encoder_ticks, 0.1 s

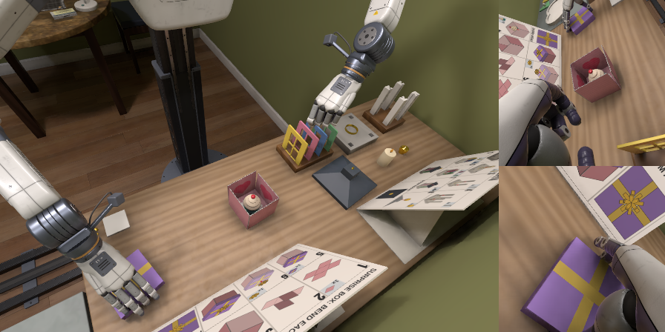R joints 39 57 -71 75 73 -26 -5, 543 -383 19, -7 -2 -100, 93 36 -7, 96, tips 15 3 124, 26 138 104, 4 127 122, -16 137 106, -34 114 96. L joints 115 50 -148 109 -39 22 115, 471 206 220, 0 0 -100, -26 97 0, 15, tips 17 -25 106, 17 -68 108, 6 -44 74, -10 -40 66, -22 -39 60. Torso joints 842. Camera 796 -249 687, -48 36 -80, 50 86 8
2490,2697,1239,2899,2877,1749,1991,96,15,3,124,26,138,104,4,127,122,-16,137,106,-34,114,96,3355,2621,367,3284,1600,2298,3353,15,17,-25,106,17,-68,108,6,-44,74,-10,-40,66,-22,-39,60,842

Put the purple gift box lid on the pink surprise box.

2490,2697,1239,2898,2877,1748,1991,96,15,3,124,26,138,103,3,121,124,-16,137,106,-34,115,95,3355,2621,367,3284,1600,2298,3353,16,17,-25,106,17,-68,107,7,-44,74,-10,-41,66,-21,-39,59,842
